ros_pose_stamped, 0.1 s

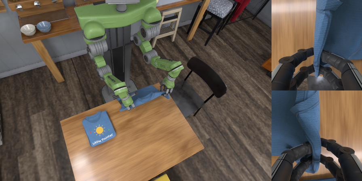R 454 -112 160, 16 25 -96, 99 0 16, 0, tips 18 -3 146, 18 10 149, -18 7 148, -18 -8 148. L 456 173 162, 16 -25 -96, -99 0 -16, 0, tips 19 5 147, 18 -10 149, -18 -7 146, -18 4 147. Base. Camera 863 -344 1205, -43 27 -86, 44 90 6
right_pose: {position: {x: 0.4543, y: -0.1117, z: 0.1596}, orientation: {x: -0.692, y: -0.706, z: -0.145, w: 0.031}}
right_gripper: {position: 0.0000}
right_thumb: {thumb_x: 0.0179, thumb_y: -0.0027, thumb_z: 0.1464}
right_index: {index_x: 0.0184, index_y: 0.0101, index_z: 0.1489}
right_middle: {middle_x: -0.0184, middle_y: 0.0070, middle_z: 0.1477}
right_ring: {ring_x: -0.0184, ring_y: -0.0077, ring_z: 0.1482}
left_pose: {position: {x: 0.4559, y: 0.1729, z: 0.1618}, orientation: {x: 0.691, y: -0.707, z: 0.145, w: 0.030}}
left_gripper: {position: 0.0000}
left_thumb: {thumb_x: 0.0192, thumb_y: 0.0050, thumb_z: 0.1474}
left_index: {index_x: 0.0184, index_y: -0.0099, index_z: 0.1486}
left_middle: {middle_x: -0.0184, middle_y: -0.0066, middle_z: 0.1461}
left_ring: {ring_x: -0.0184, ring_y: 0.0044, ring_z: 0.1469}
base: {forward: 0.0000, left: 0.0000, turn_left: 0.000}

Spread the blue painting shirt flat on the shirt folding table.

right_pose: {position: {x: 0.4517, y: -0.1118, z: 0.1611}, orientation: {x: -0.692, y: -0.706, z: -0.146, w: 0.031}}
right_thumb: {thumb_x: 0.0183, thumb_y: 0.0247, thumb_z: 0.1284}
right_index: {index_x: 0.0184, index_y: -0.0334, index_z: 0.1187}
right_middle: {middle_x: -0.0184, middle_y: -0.0337, middle_z: 0.1186}
right_ring: {ring_x: -0.0184, ring_y: 0.0332, ring_z: 0.1192}
left_pose: {position: {x: 0.4532, y: 0.1729, z: 0.1630}, orientation: {x: 0.691, y: -0.707, z: 0.146, w: 0.029}}
left_gripper: {position: 0.0004}
left_thumb: {thumb_x: 0.0186, thumb_y: -0.0243, thumb_z: 0.1289}
left_index: {index_x: 0.0184, index_y: 0.0335, index_z: 0.1194}
left_middle: {middle_x: -0.0184, middle_y: 0.0297, middle_z: 0.1209}
left_ring: {ring_x: -0.0184, ring_y: -0.0334, ring_z: 0.1186}
base: {forward: -0.0006, left: 0.0000, turn_left: 0.000}
